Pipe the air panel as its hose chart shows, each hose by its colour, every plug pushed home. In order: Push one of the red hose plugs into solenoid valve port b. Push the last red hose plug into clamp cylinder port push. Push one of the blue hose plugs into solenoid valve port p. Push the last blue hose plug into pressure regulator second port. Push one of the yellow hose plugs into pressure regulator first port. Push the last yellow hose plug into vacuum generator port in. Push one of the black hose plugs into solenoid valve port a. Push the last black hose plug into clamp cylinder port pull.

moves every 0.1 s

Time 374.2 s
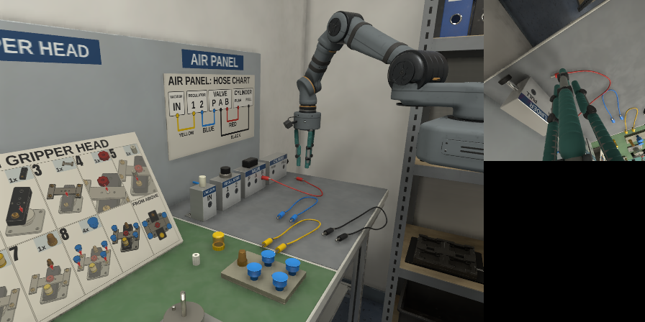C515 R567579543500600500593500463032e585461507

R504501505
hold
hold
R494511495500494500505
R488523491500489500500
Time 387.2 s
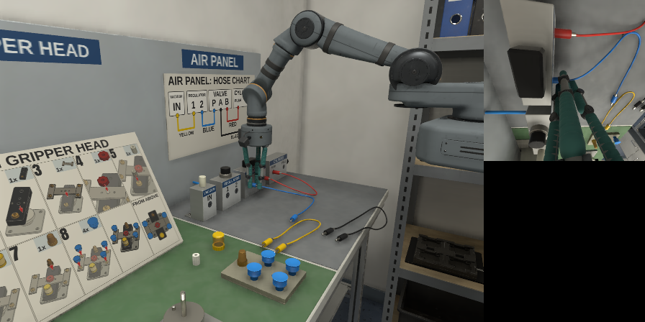C515 R516585497499600500597501524023e551468476

hold
R501499500500500499503
R502492499
R504484495
R510481486500498500500
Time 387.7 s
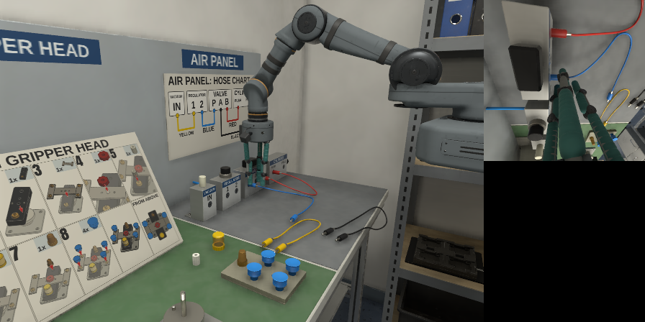C515 R518580496500600500597500524032e552464475

R516484477500494500500
R519492471500482500500
R520499468500469499500
R520503467500460499500
R519503469499456499500
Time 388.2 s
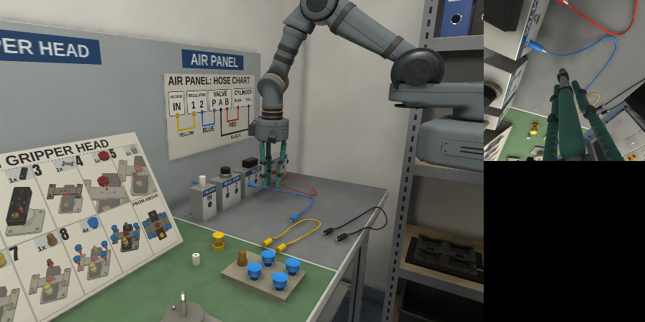C515 R526578481499600501579500561032e555453466

R518503470499456499500
R518503471499456499500
R520503469500457499500
R520503469500459500500
R516502473499469500500
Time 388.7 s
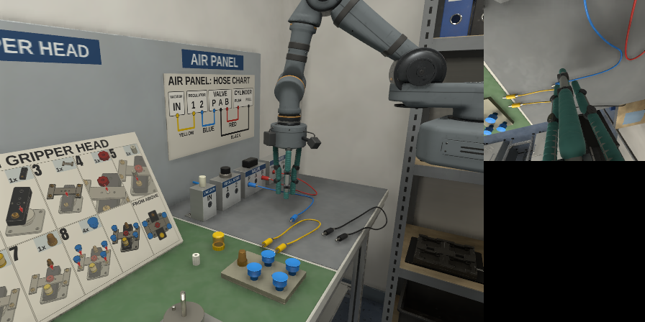C515 R537579463499600501503499600032e555449458

R512501481499481499500
R506501491499492499500
hold
hold
hold
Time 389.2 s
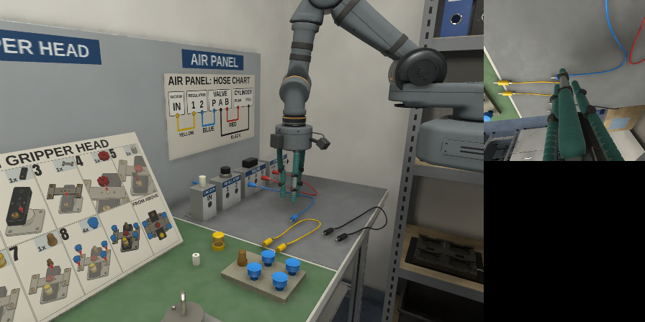C515 R539579459500600500492500600032e555449455

R506511495500501500500
R512523492
R512528493500502500500
R508526496
R505521498
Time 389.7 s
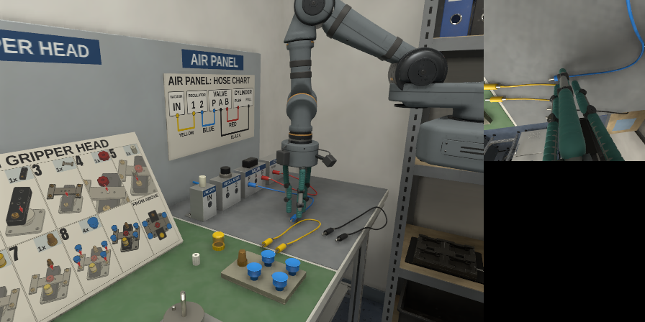C515 R543590456500600500494500600032e548457455

R502514499
R499507500
R498503500500500500468
hold
hold
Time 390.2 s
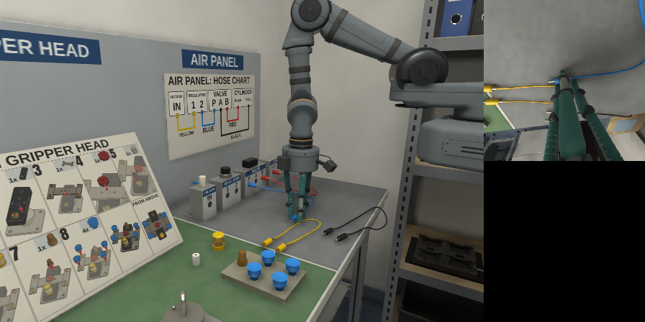C515 R544594456500600499494501600026e546461456

hold
R498502504
hold
hold
hold
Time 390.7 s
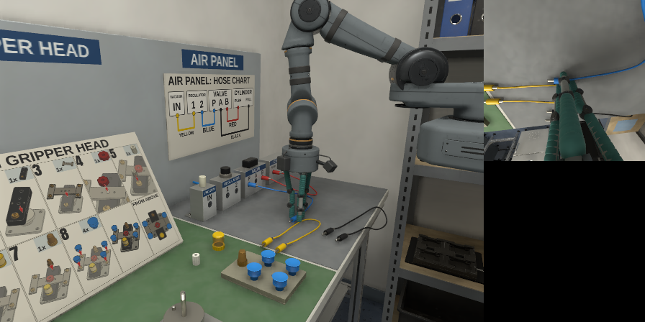C515 R544594455500600499494501600018e546461456

R498500504
R498494504
R499485503501502500500
R497474502501510500500
R494469504500520500500
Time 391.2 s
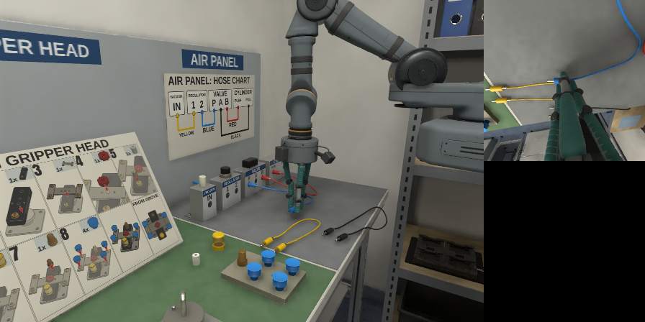C515 R543586457499600500505500600017e549455455

R484474510500531500500
R474482516500540499500
R470490519500544499500
R470497519500544500500
R470501519501543501500
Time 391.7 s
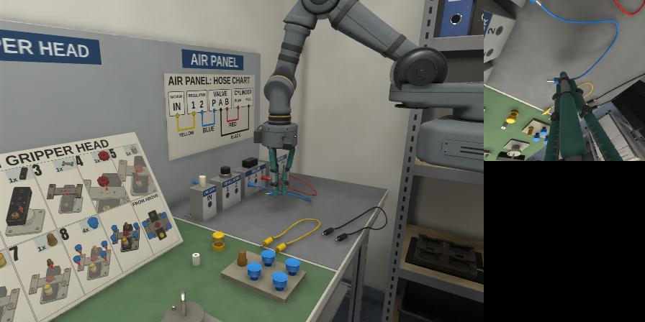C515 R531579465501600499566500575017e553451457

R468503519501543501500
R468508519501540501500
R469512519501533501500
R476512515501520501500
R484510510500509501500
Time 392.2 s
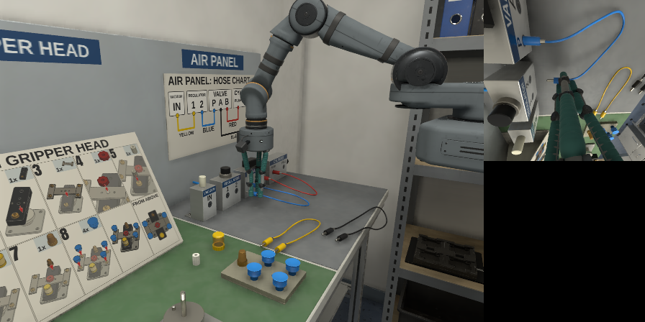C515 R515584475501600500598499520017e547462461

R492506505
hold
hold
hold
hold
hold
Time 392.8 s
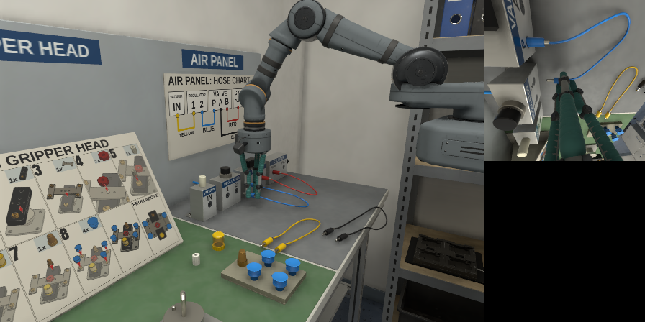C515 R513585476500600500598500519017e546464462

R493498505500498500500
R487497509500496500500
R486498509
R489500507
R490500507501500501500
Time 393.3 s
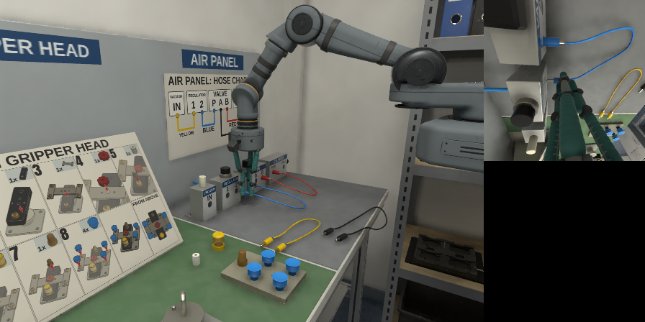C515 R508584479500600500597500522017e545467464

R489500508
R486500509
R484500510
R486500509
R490500507
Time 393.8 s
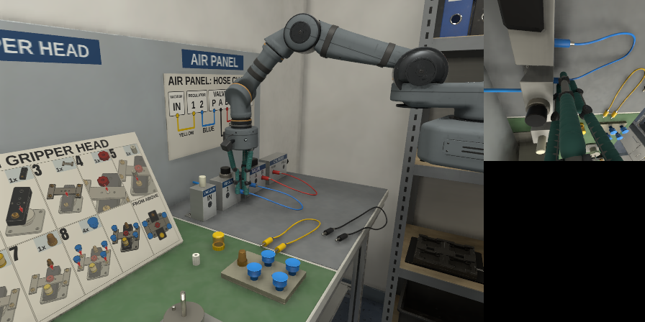C515 R505584482502600499598498522017e544472465

R496500503
R501500499
R502500498
R503499498
hold
hold
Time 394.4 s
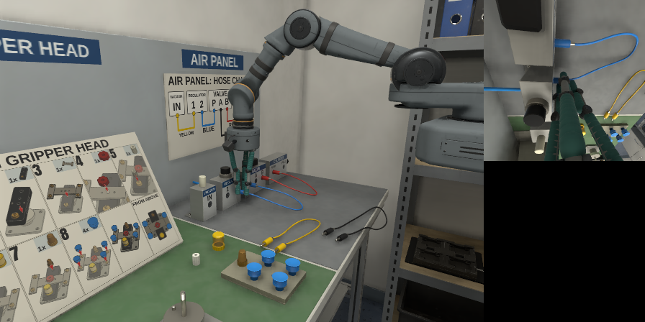C515 R505584482499600501597501523017e545469464

R502499498499500499514
R502499498499500499511
hold
hold
R502498500500500500504
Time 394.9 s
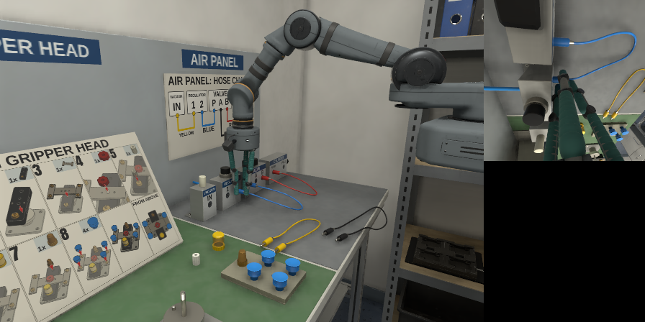C515 R505584481500600500597500523027e544470464

R504491499
R506484495
R509481483500498500500
R511483470500494499500
R512491459500484499500
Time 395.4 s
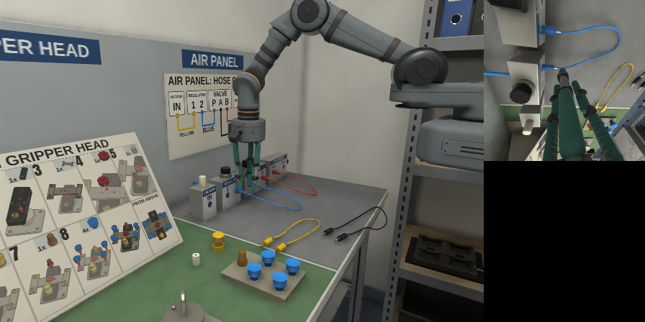C515 R508577475499600500596501526033e547461460

R512499452500472499500
R512503450500463499500
R511503450500458500500
R511503451500457500500
R511504451500457499500
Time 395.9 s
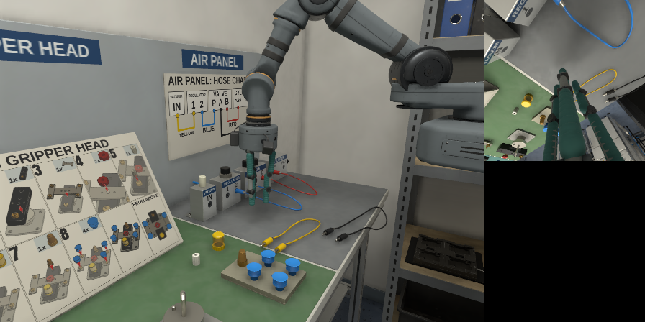C515 R515578445499600501552500585033e547454443

R511504452500461499500
R510504455499468499500
R507503465499478499500
R505502477499487500500
R503501489
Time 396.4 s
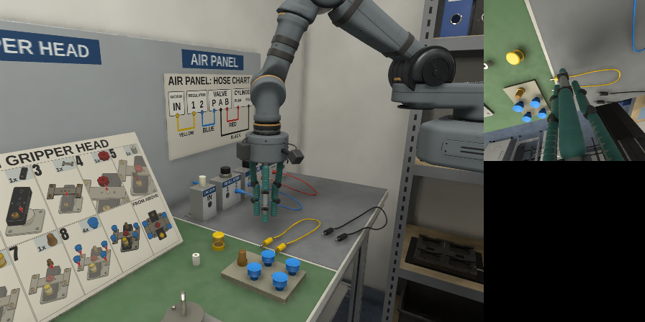C515 R518579427500600500510500600033e546454429

R501500496500499500500
hold
hold
R506512495
R511523490
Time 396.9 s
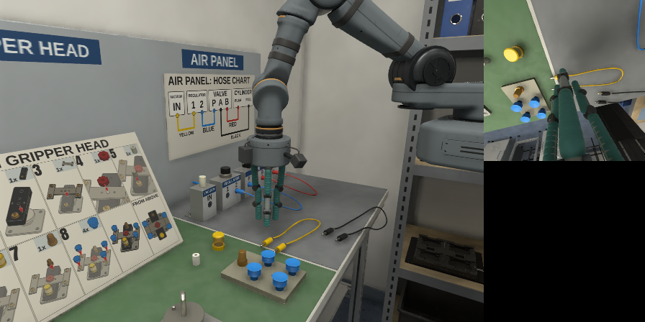C515 R519581426500600500510500600033e545454427

R510528490
R506526494
R503521497
R501515499
R500508500
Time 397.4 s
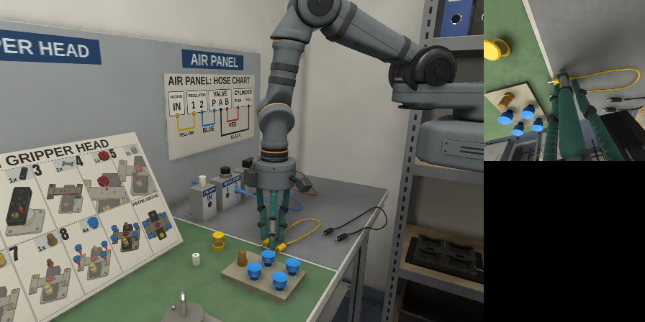C515 R522594422500600500510500600033e540463424

R499503501500501500467
hold
hold
hold
hold
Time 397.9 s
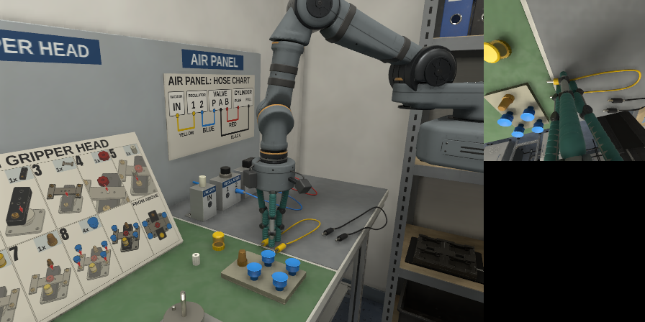C515 R522594423500600500511500599018e540464424

hold
hold
hold
R500499500
R500493500
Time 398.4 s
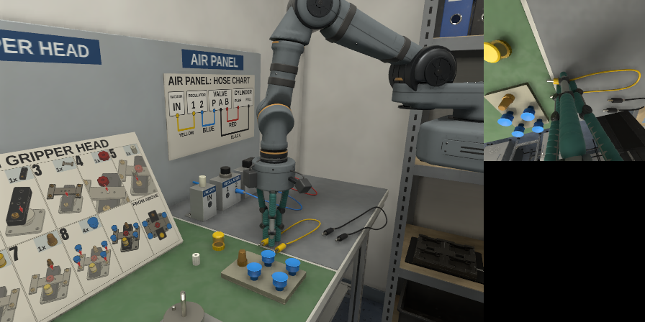C515 R522594423500600500511500599017e540464424

R500484501500501500500
R499472505500508500500
R496466512500517500500
R492472526499527499500
R488483538499535499500
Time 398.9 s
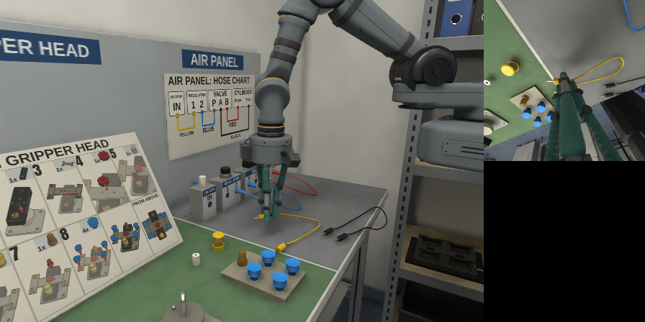C515 R520580430500600500540500592017e546454429

R484493545500541500500
R483499547501542500500
R484502546501542500500
R483503546501540501500
R483508543501534501500
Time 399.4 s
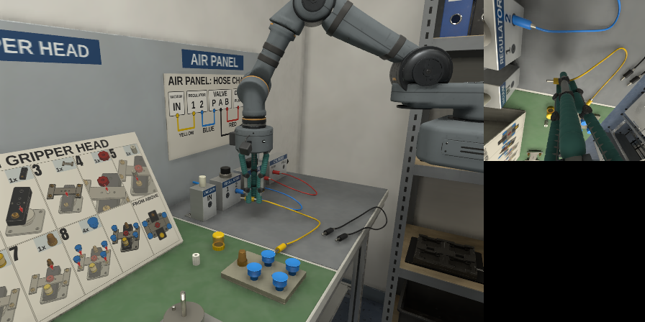C515 R512579453500600500590500544017e545457446

R483512539500526501500
R486513528500515501500
R490511517501507501500
R495506507
hold
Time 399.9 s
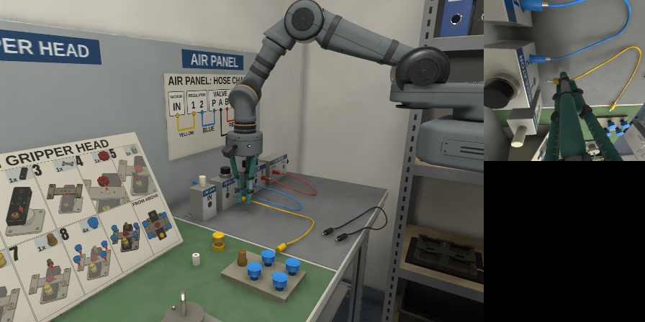C515 R506585466500600500598500518017e543466455

R500500500500499500500
hold
hold
hold
R493499504500499500500
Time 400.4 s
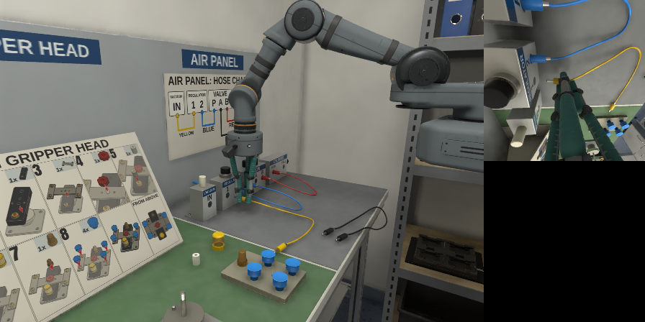C515 R506585466500600500598500519017e543466455

R487499508500498500500
R487499509500498500500
R489500507
R490500506
R489501507
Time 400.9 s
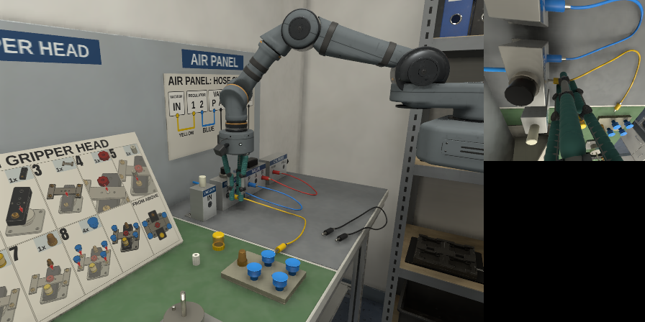C515 R500585470500600500598500521017e541471457

R486500509
R484501510
R486500509
R488500508
R496500502
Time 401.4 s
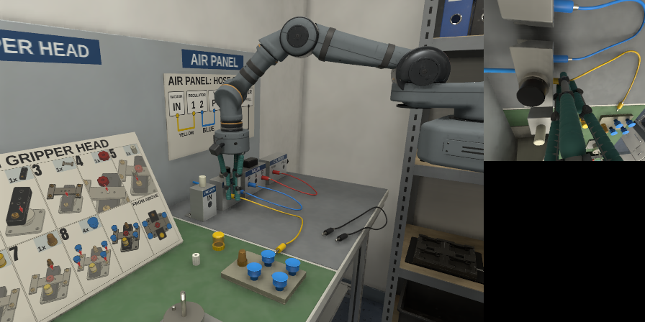C515 R498585472502600499598499521017e540475458

R502500499
R503499498
R503499498
hold
hold
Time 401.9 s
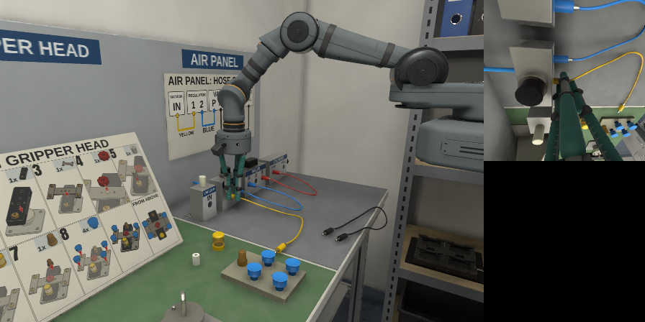C515 R498585472499600500598501521017e541472457

R503499498500500499514
R503499498500500499512
hold
hold
R501496500500500500504
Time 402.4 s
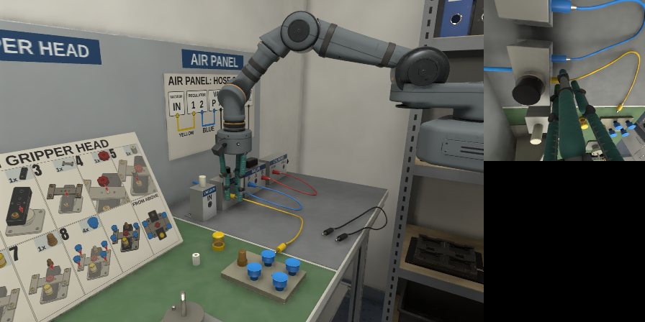C515 R499584471500600500598500522029e541472457

R502488499
R507482491500499500500
R514481477500496500500
R519487464500488500500
R522496456500475499500e505479470
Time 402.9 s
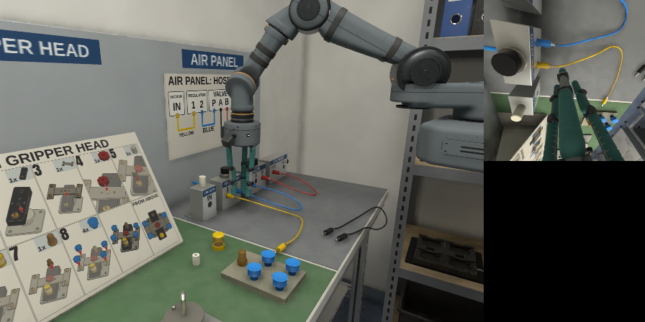C515 R504577462499600501596501530033e544461451

R524502454500465499500e504484469
R524504453500458499500
R524503453500455499500
R524503454499455499500
R523503454499457499500
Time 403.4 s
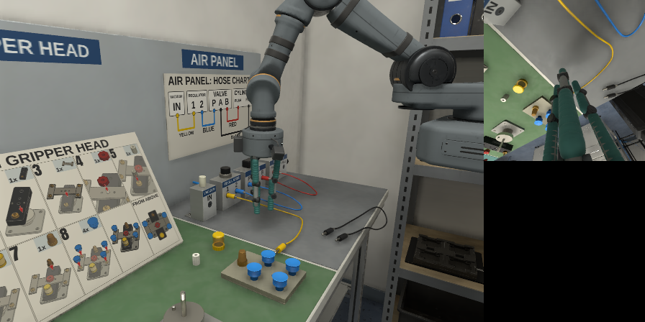C515 R517579434499600500541500591033e546454434

R523503455500462499500
R520502461500470499500
R515502471499481499500
R508501484499491500500
R503501494
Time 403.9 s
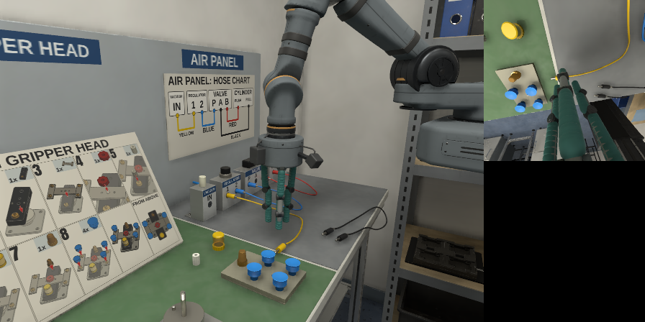C515 R525580419499600500502500600033e548451421

hold
R500500500500500499500
hold
hold
hold
R506511495
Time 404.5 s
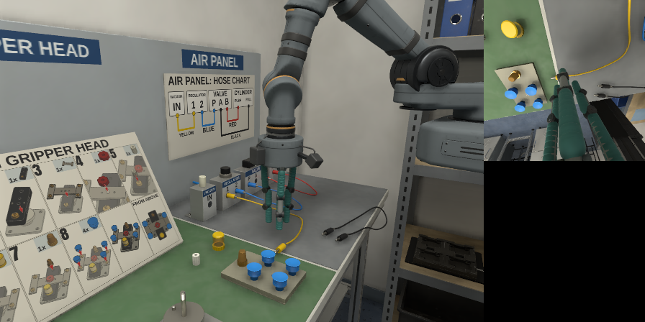C515 R525580418500600500502500600033e548451421

R512523491500501500500
R512528491500501500500
R507526495
R503521498
R501514500
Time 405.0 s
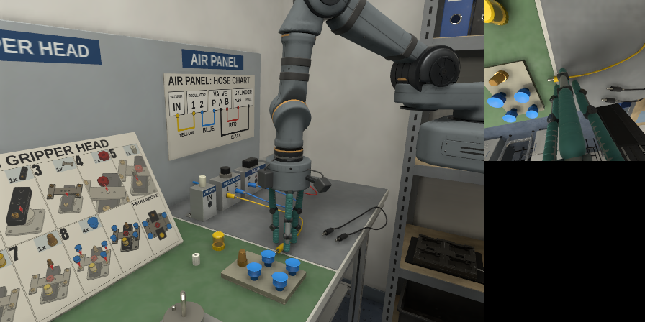C515 R529592415500600500503500600033e542461417

R499507500
R499503501500500500467
hold
hold
hold
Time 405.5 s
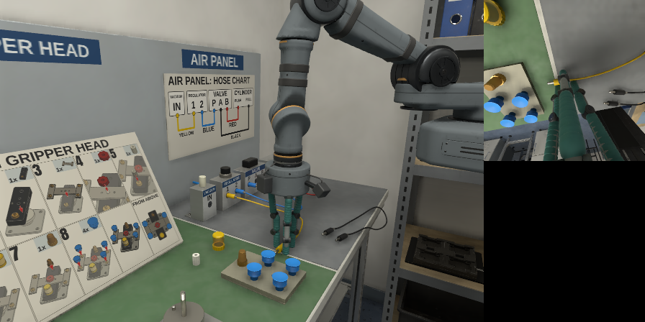C515 R529594415500600500503500600026e541463417

hold
hold
hold
hold
R500499500
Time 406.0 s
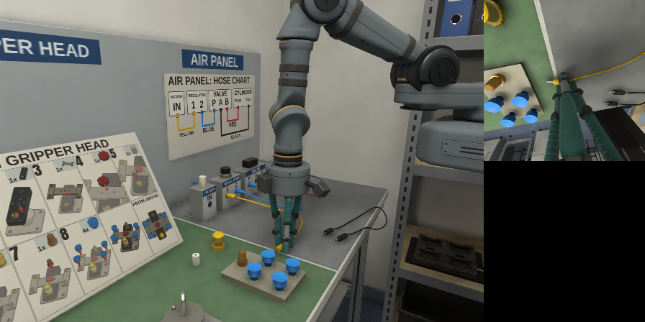C515 R529594415500600500503500600017e541463417

R500492500
R499483500500502500500
R496472504500509500500
R490465509500519500500
R480472519500530500500
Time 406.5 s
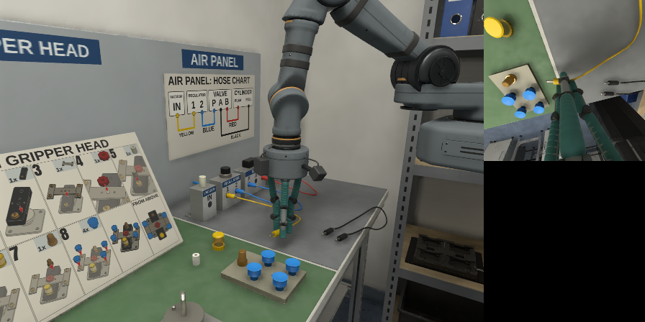C515 R527583417499600500517500599017e546454420

R470484528500537500500
R464495533500542499500
R463499534500544500500
R463501533500543501500
R464502533501541501500
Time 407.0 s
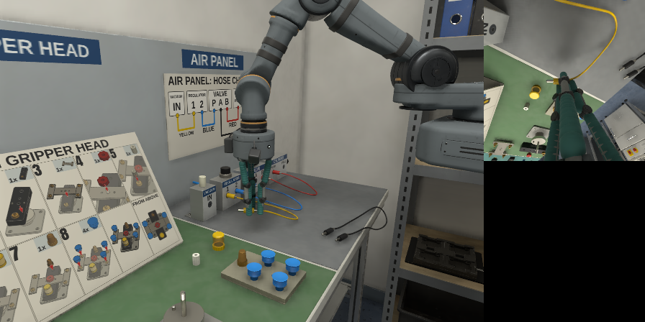C515 R509579434501600499581500559017e543457432

R465507532501536501500
R467512530501529501500
R475513522501517501500
R484511514501507502500
R492506506
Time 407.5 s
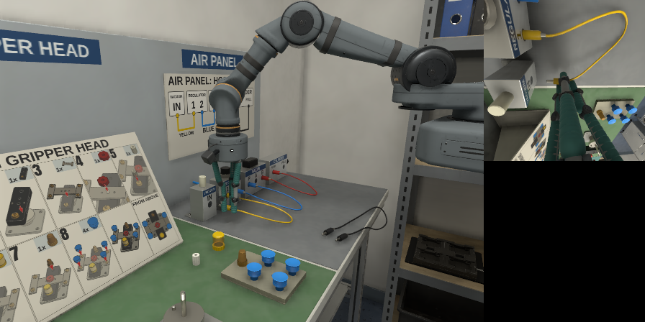C515 R495584448501600500598499519017e538471441

hold
hold
hold
hold
hold
R493500504500498500500
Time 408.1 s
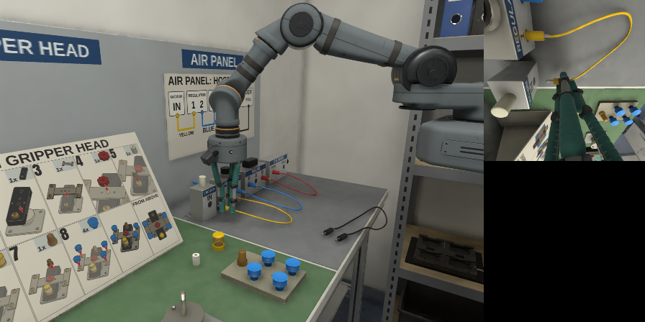C515 R494585448500600501598500519017e538471441

R486500508500497500500
R486501509
R489501508
R490500507
R489499507
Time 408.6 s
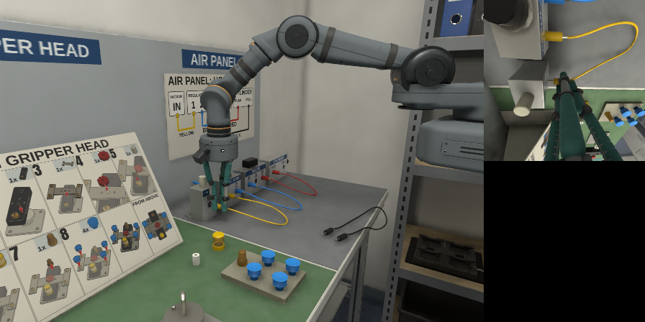C515 R489585452500600500598500522017e536477443

R486500509
R484500511
R486500509
R490500507
R497500502
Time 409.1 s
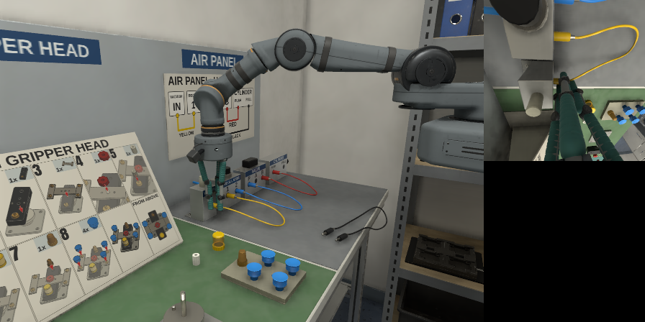C515 R486585454502600499598498521017e535484445

R502500499
R503499498
R503499498
hold
hold
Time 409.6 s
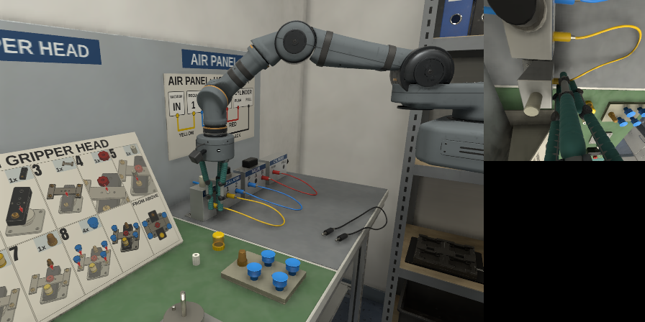C515 R486585454499600501598501522017e536479444

R503499498499500499515
R503499498499500499512
hold
hold
hold
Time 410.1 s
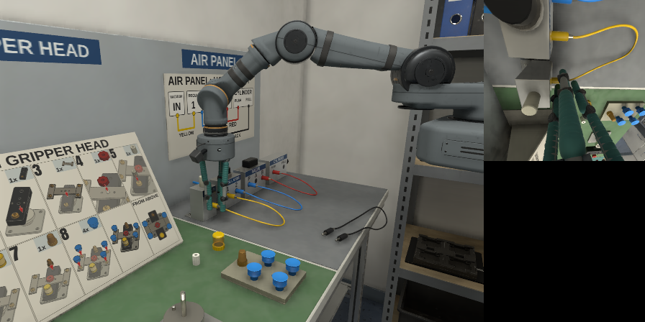C515 R487585453500600500598500522029e536479444

hold
R501495500500500500504
R503486499
R513481496500499500500
R530482492500496500500
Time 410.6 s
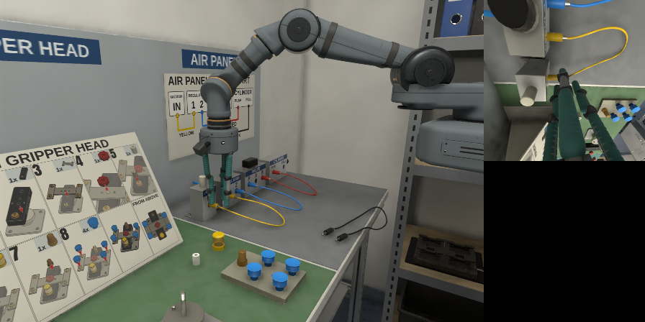C515 R490579452500600500597500523033e537473444

R545488490500491500500
R552495490500484499500
R555501491500478499500
R556503491500473499500
R556503490500471498500
